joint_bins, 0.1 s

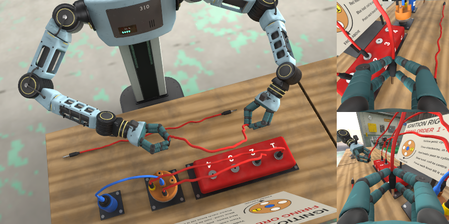R joints 49 48 -68 104 120 -8 31, 559 -17 986, 53 84 -13, 85 -53 1, 4, tips 19 -12 130, 19 8 129, -19 12 131, -19 -14 131. L joints 43 69 -48 85 122 -54 13, 562 306 930, 42 -69 -60, -90 -42 -15, 4, tips 19 11 129, 19 -9 129, -19 -13 130, -19 13 130. Torso joints 681. Base. Camera 907 -48 1878, -45 7 -89, 27 96 -6

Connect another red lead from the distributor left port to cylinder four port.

119 123 135 127 126 136 124 0 128 128 128 128 128 128 128 128 128 128 128 128 131 126 123 129 132 135 129 0 128 128 128 128 128 128 128 128 128 128 128 128 128 128 128 128
